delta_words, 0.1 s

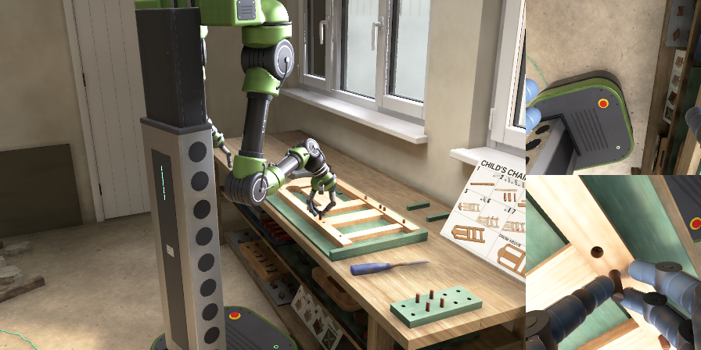R 186 709 1652, -7 100 6, -99 -8 13, 7, tips 0 -8 145, 12 20 147, -12 11 146. L -230 660 2079, -1 100 0, 95 1 31, 111, tips 0 65 146, 12 -63 147, -12 -63 147. Base. Camera 774, -1 32 95, 100 3 0

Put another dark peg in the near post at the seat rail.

R down 2 close 7t500506498i500500500m500492497 L right 0t500500500i500500500m500500500 B500500500
